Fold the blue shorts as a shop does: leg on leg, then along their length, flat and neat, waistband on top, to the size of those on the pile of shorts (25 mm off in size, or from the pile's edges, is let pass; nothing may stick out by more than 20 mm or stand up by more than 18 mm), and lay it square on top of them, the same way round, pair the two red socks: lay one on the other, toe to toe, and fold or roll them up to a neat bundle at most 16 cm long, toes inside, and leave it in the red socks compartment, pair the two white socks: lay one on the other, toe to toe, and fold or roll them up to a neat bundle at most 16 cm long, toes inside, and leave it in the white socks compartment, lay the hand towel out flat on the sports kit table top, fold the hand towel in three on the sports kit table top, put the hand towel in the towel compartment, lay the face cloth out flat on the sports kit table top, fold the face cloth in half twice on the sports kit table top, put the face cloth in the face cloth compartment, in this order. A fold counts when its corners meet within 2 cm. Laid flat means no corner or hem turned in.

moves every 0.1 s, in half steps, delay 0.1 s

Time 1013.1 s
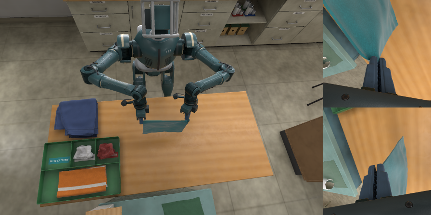C567 R492744323505591459489541590002e422709379 L558744332504592461562528573002e613716397

R506520452490500499500 L508518455
R507524457490500499500 L507518459494500499500
R505526460492500499500 L505520460
R503526460494500499500 L505526460494498499500
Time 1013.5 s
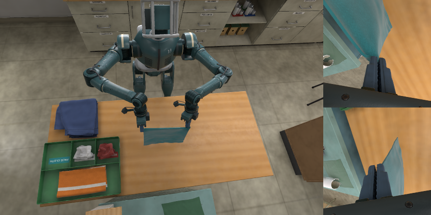C567 R493749314505589454489546588002e425712377 L559749323505591458563529572002e610718395

R503532462494500499500 L505534462
R502540464 L504544464496500500500
R503542474496500500500 L503546472496500500500
R500544484496500500500 L504546484496500500500
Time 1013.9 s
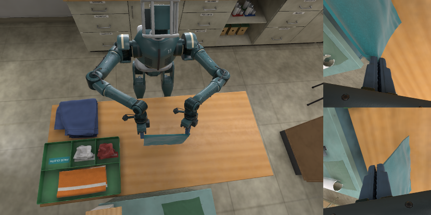C567 R494755307506587452489549587002e428715375 L560755316506590456563531571002e608722392

R498546500 L500546502e510518503
R496546514 L498546516e513514506
R495548522 L497544524
R497546526 L497540528
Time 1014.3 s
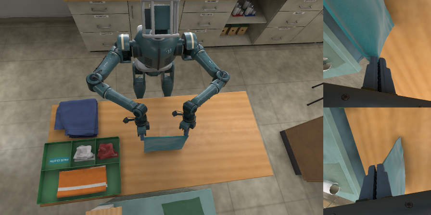C567 R494766307506587450489550586002e427720374 L560766316506589455563532571002e609726393

R494544530 L496540530
R494540534 L498540530
R494540535e481508508 L496540534502500500500
R494538535 L494538534504500500500
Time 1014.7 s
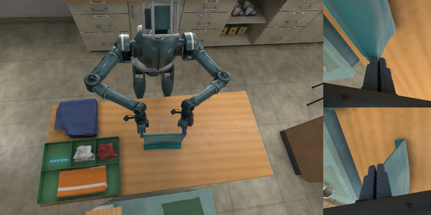C567 R493775313506586450489550586002e423724375 L559775322506589455563532571002e613730395

R496534536 L496536536
R498534536 L497534538502498500500
R499536538 L497534542502498500500
R497536538 L495536540504500500500
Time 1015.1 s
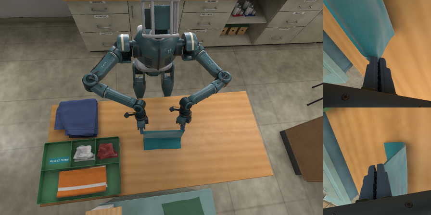C567 R492783321506586450489550586002e419726377 L558782330506590456563531572002e616733397

R495538538 L495536538
R494536535 L497536538
R493538537502500500500 L497538538502500500500
R493538539 L498538534e511510509
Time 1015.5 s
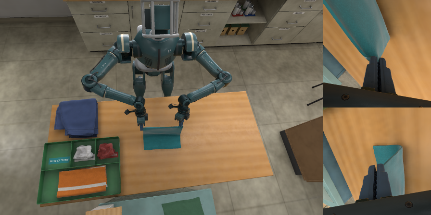C567 R491791329506587450489550586002e417729378 L557790338505590458563530572002e618737399

R493538539502500500500 L496538534504498500500
R493536539502500500500 L492534533
R495534538502500500500 L495534538502500500500
R495536538502500500500e496512503 L499534540502500500500
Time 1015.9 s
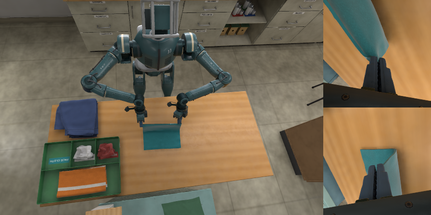C567 R490798337506587452489549587002e414733379 L556798346505591459562529573002e620740400

R495536538502500500500e498508502 L501534538502500500500
R496534536502500500500e500516502 L500536536504500500500
R493532537e498520504 L497538540
R493530537502500500500 L497534540504498500500
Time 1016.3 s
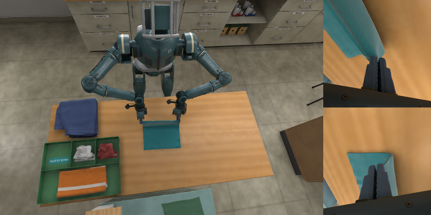C567 R489806345506588453489547587002e414736380 L556805354505592461563528573002e622743402

R493532539504500500500 L495534544506498501500
R493532539 L493530541506500501500
R491530539 L493530541
R493530541502500502500 L495530542504500498500
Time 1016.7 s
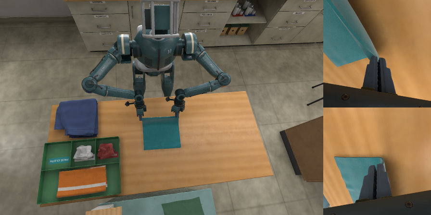C567 R488812352506589455489546588002e413740381 L555811362504593464562526574002e622747404

R497528544 L495530542506498499500e500512502
R498528546502502500500 L495528544e498510502
R496528546504502500500 L494526546504500500500
R493524541504500500500 L494526546504500500500
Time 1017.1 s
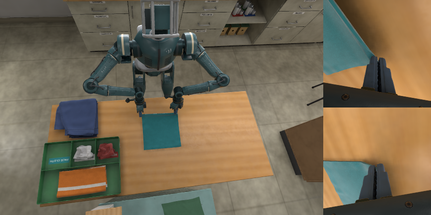C567 R487819363505590456489544589002e413744381 L553818372505594467562523575002e622750405

R493524543504500500500 L496526546504500500500
R490526545504500500500 L496526546504500500500
R493524541 L497524542
R494522535 L498520534
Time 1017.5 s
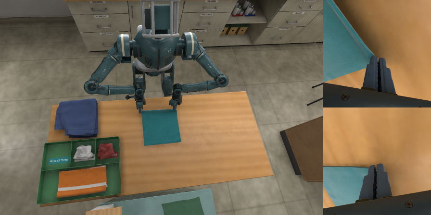C567 R486824372505591459489541590002e412749382 L552824382504595469562522575002e623755407

R495518528 L499516526502498500500
R495514522 L498512520
R497508512 L499506512
L500502504
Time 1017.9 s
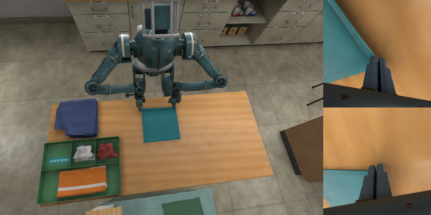C567 R485827378505591459489541590002e412753384 L552827387504595470562521576002e622758408

hold
hold
R500500500500500500518 L502502500500500500520
hold
hold
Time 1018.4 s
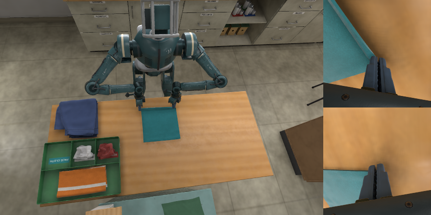C567 R485828378506591459489541590005e412753384 L552827387504595470562521575004e622758408

R500500500
Re500494496
hold
hold
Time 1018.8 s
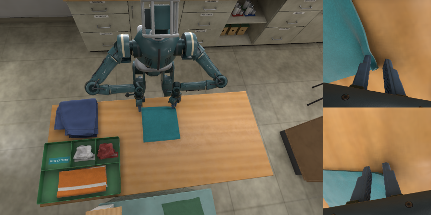C567 R485828378505591459489541590020e412753384 L552827387504595470562521576022e623758408

hold
R498498502 L503500504
R494496503 L509500511
R489494505 L514500520e513492510
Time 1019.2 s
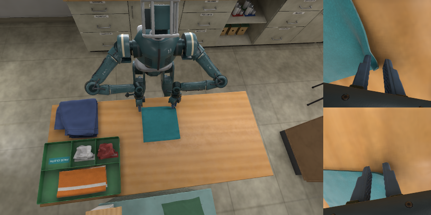C567 R485828378505591459489541590020e412752383 L552827387504595470562521576022e623758409

R485496504 L517500524
R483498506 L521500525
R483498506 L521498525
R487494505 L514492516
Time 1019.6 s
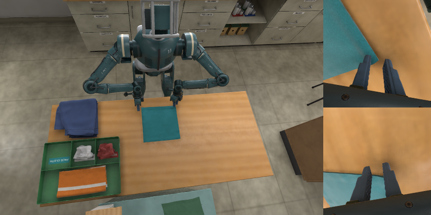C567 R482827379505591459489542590020e409751385 L556827392504595470562521576022e626757412

R494488501 L507486507
R498478498502500500500 L502478500500502498500
R500472496504500500500 L500472496502502498500
R502472496508500503500 L499470492504506498500
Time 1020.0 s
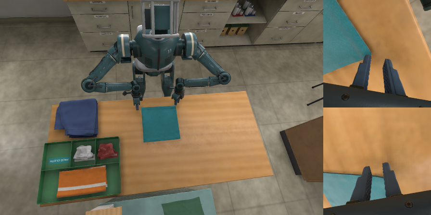C567 R480824379505591459489541591020e407750387 L558824394504595470562521575022e628756414

R504476497514500504500 L495472491508512499500
R507476495518500502500 L491472489508514497500
R509476495518500502500 L489472489508514497500
R509478495516500502500e509474489 L487476488508512497500e491476479
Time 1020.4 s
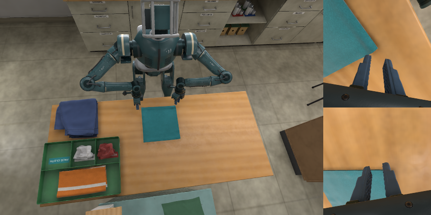C567 R481818379504595468488533594020e407745385 L557818392503597474568517572022e628752412

R511482495512500501500e511478489 L487482488508512499500
R508484497510500501500 L487486488506510499500
R508488499508500501500 L489490491504506498500
R504494498506500501500
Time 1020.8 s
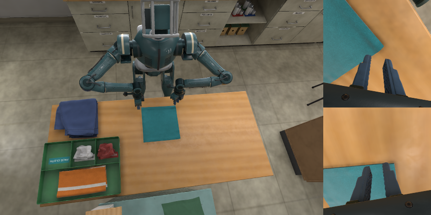C567 R483814378503597477488523597020e409740383 L554814390503598480574512566022e626747408

hold
L500500500
hold
hold
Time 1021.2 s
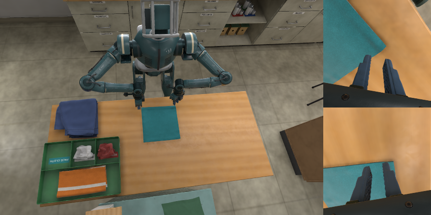C567 R483814378503598480488521597020e409740383 L553813389503598480575511566022e625747407

hold
hold
R498502500
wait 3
R503496492500500500512 L503498490502510498510
R506494485502500500500 L504494480502520498500
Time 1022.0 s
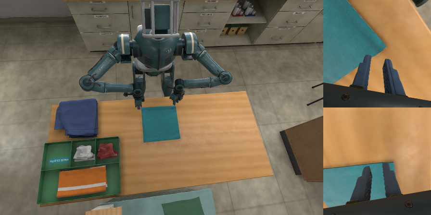C567 R483814377502598480488521597020e409740383 L553813389503598480575511566022e625747407

R509490475504500500500 L506492468502526498500
R510490469504500500500 L505492462504532497500
R510490467504500500500 L505492462504534497500
R510492467506500501500 L502492464504536497500
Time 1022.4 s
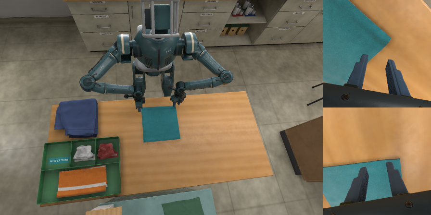C567 R485812373502598481488519597032e410738382 L555812383501598482586508551032e626744407

R510492467 L503494462504534497500
R510492465504502500500 L501494460504534497500
R510494465504502500500 L499494460504536497500
R510496465504500500500 L499494460505536495500e486480482
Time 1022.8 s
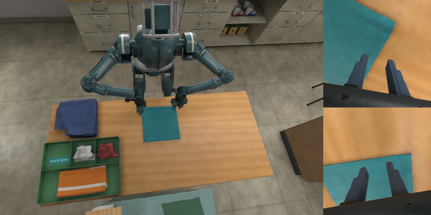C567 R487810366502599485488515598032e413737380 L555810375500599486596504528032e625741405

R510498465504500498500 L501496462505534495500e488486484
R510498465504500498500 L503496462504534497500e486492486
R510500465504500500500 L504498464504536497500e489490489
R508500465504500500500e520492488 L504498464504536497500e487494488
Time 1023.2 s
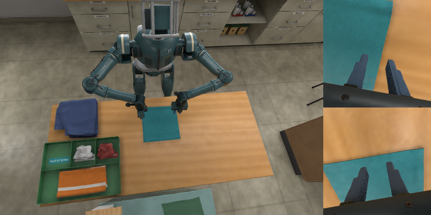C567 R489810358502599488488512599032e416737379 L555809366500599490600500502032e622739402

R508500465506500501500 L502500464504536497500e486494486
R508498467 L502500464504534497500e484498486
R508498469504500500500 L502500464504534497500e484498486
R510498467504500500500 L502502464504534497500
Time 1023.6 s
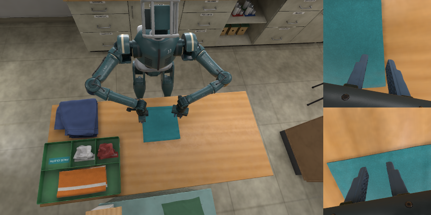C567 R491810351501600492488508599032e420736376 L556809358500600493597498476032e619738399

R510502465506500501500 L504502466504536497500
R511500463506500501500 L504500464504536498500
R511502463506500501500 L504502464504534502500
R510506465504500500500 L504506464504534502500
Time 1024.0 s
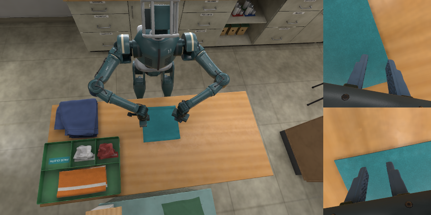C567 R493810343501600496488504599032e424736374 L556809351501600497588498452032e615737396

R510508467504500500500 L504508466506536503500
R510508469506500501500 L502508466506536503500
R508508469506500501500 L502510466504534502500
R508510469504500500500 L502512464504534500500
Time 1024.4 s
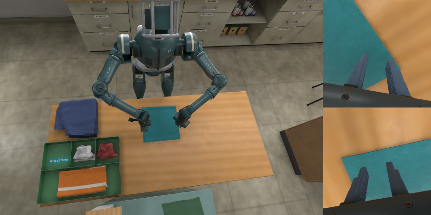C567 R495811336500600500488500599032e430738372 L557811343498600501573502431032e611739394

R508514469504500500500 L502514464504536500500
R510518467506500501500 L500514466504536502500
R508518467506500501500 L502516466504534502500
R508518465506500501500 L502516464504534502500
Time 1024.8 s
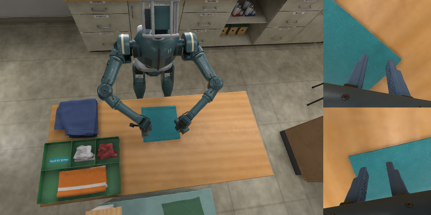C567 R497814329500600505488495599032e437741370 L557814336498600505553505415032e605742390

R506518465504500500500 L500516466506536501500
R506516465504500500500 L502518468506536501500
R508516471504500500500 L502516470504532502500
R509514475504500500500 L503516472502526502500
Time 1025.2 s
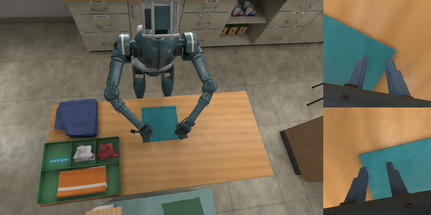C567 R498818322499600509488491599032e446744369 L557817328498600510529510405032e595745386

R508512481502500500500 L503514478502522500500
R506510485502500500500 L500510482502518500500
R503506492 L499504490
L500502496
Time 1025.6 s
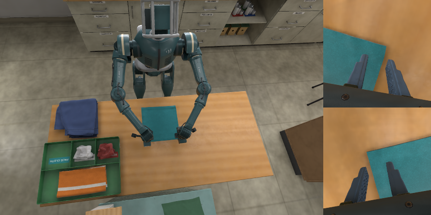C567 R500820318499599512488488599032e455747369 L557820323499599512512512402032e587747384

hold
hold
R500510498498500500500 L500510500498500500500
R500520498 L502518502496500500500
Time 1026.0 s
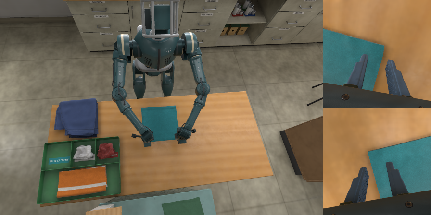C567 R500821317499599511488488599032e455747369 L557820323499599512512512401032e586748384

R498526500496500500500 L502524504496500500500
R498524498 L498524502496500500500
R496524498496500502500 L496524502496500500500
R498524498 L498522502494500499500
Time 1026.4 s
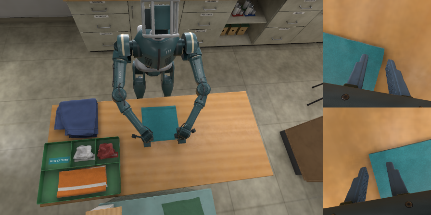C567 R500825317500600509488491599032e455749369 L557825323499600509512509401032e587750385

R500514500498500500500 L500514502
hold
R498500500 L500500500
hold
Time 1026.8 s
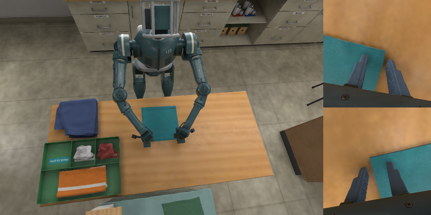C567 R500828317499600508488492599032e456751370 L557828324500600506512506401032e588751385

hold
R500504500 L500502500
R500506502 L500506500
R502506502 L500508500
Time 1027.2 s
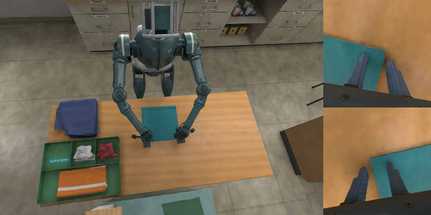C567 R499829317499600508488492599032e456751370 L557828324500600506512506401032e588751385

R500506500 L500506500
R500508500 L500506500
R500508500 L500506500
R500508500 L500508500
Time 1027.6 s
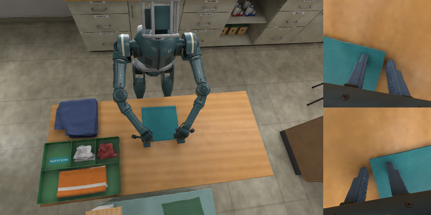C567 R499830317499600508488492599032e456752370 L557829324500600507512507401032e588752385

L500508502
R500508500
L500508500
hold
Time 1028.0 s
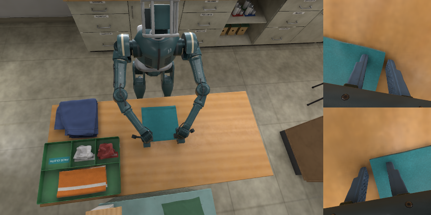C567 R499830317499600508488492599032e456752370 L557830324500600506512506401032e588752385

hold
R500508502500498500468 L500508502500500498468
R499508506 L499508506
R499506508500500500500 L499508508
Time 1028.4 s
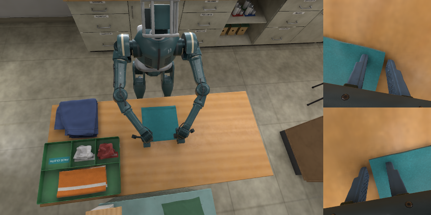C567 R499830317499600507488493599027e456752370 L557830324500600507512506401031e587752385

R497508508 L499508508
R497508512 L501508508500500500500
R497510512 L503508508
R497512510 L503508510
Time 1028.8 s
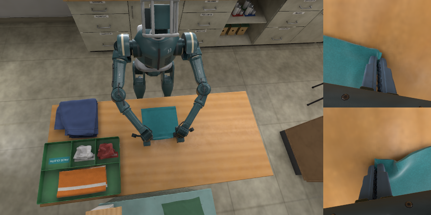C567 R499829319500600507488493599003e453751370 L556829326500600506512506401004e589752386

R497510508
R497510506
R498508504
hold
hold
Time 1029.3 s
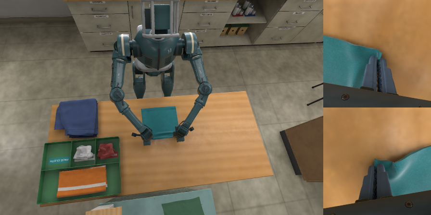C567 R499829320500600507488493599003e452751370 L556829327500600506512506401004e591751386

hold
R498498504 L502494504
R495484507500500502500 L501480506500500500500
R497468510498500502500 L501464508498500500500
R497454510496500500500 L501454510496500500500
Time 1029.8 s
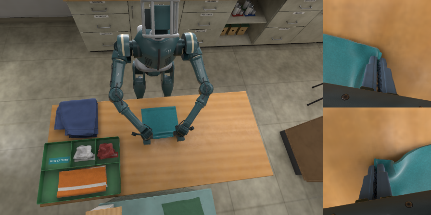C567 R499827321499600507488493599003e450750370 L556827328500600506512506401004e593750386

R498450514496500500500 L500450514496500500500
R496452518496500500500 L500454518496500500500
R493456523496500500500 L499454524494500499500
R493458525496500500500 L499456526
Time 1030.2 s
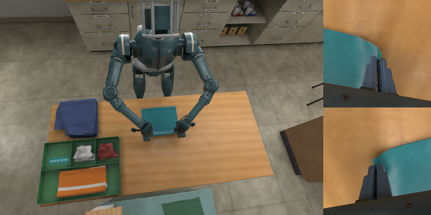C567 R499818324500600504488496599003e443744369 L556818330500600503512503401004e599744388

R495466524496500502500 L499464524496500498500
R498476516 L502476518
R497488508498500500500 L503488510
L502496502
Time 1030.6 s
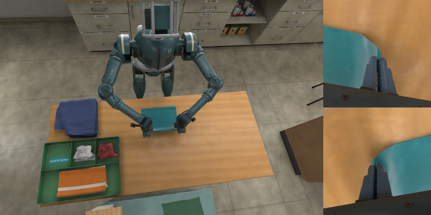C567 R498810329500600501488499599003e438739370 L556810336501600500512500401004e605740390

R498500500
hold
R498500500 L502500500498500500500
R499492508498500502500 L499494508496500500500
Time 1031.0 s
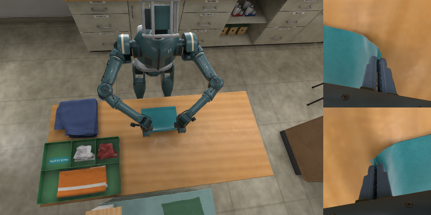C567 R498810329500600500488500599003e437739370 L556809336501600500512500401004e605739390

R498484518494502501500 L496486516494500499500
R496478530492502499500 L495480528492500499500
R496476536490500499500 L496480536490500499500
R495482540490500499500 L495484540490500499500
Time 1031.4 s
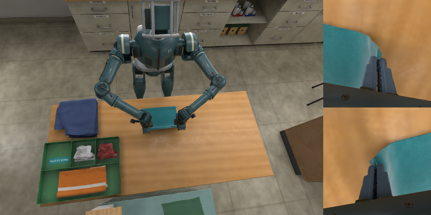C567 R498807333501600496488504599003e433737371 L555806340501600495512495401004e609738392

R495492540490500499500 L495488542490500499500
R495500544490500499500 L497494544490500499500
R494502546490500499500 L497498544490500499500
R494502548490500501500 L494500546490500499500
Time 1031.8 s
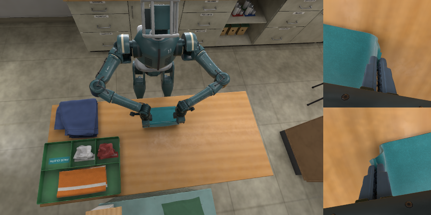C567 R497805343502599488488512599003e427735373 L554804349502599488512488401004e615736396

R492500547490500501500 L492500547490500499500
R492502545490500499500 L494504548490500499500
R495504542490500499500 L494508546490500499500
R495514544490500499500e489500505 L497514544488500497500e507498507
